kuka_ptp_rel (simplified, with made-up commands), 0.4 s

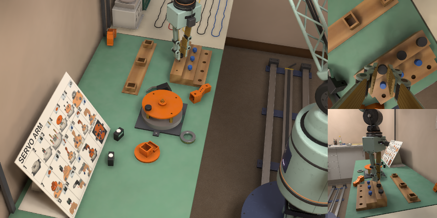R joints 29 34 114 0 32 14, 634 -332 100, 0 0 -100, -68 -74 0, 24. Torso joints 55. Base. Camera 419 1253 1339, 12 -70 -71, -98 -21 4

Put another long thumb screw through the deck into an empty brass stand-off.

PTP_REL {A1 -0.38, A2 -3.67, A3 -1.38, A4 -0.28, A5 5.00, A6 -0.81}
GRIP(14.5)
